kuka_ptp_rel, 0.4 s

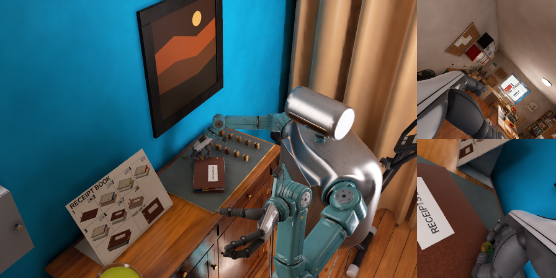R joints -23 52 29 93 70 -58 -24, 342 -555 41, -1 0 -100, 99 10 -1, 14, tips 17 27 106, 18 68 108, 7 44 72. L joints 65 32 1 128 -1 -105 102, 464 407 611, 99 -12 0, -12 -99 0, 96, tips 15 12 123, 21 -106 124, 4 -106 125. Torso joints 515. Base. Camera 622 1024 1339, -16 -79 -59, -97 22 -3

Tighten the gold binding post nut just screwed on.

R: PTP_REL {A1 25.13, A2 7.16, A3 -19.94, A4 -26.05, A5 20.35, A6 -23.69, A7 -54.01}
R: GRIP(13.8)
L: PTP_REL {A1 0.12, A2 0.04, A3 0.05, A4 0.06, A5 0.07, A6 -0.13, A7 -0.05}
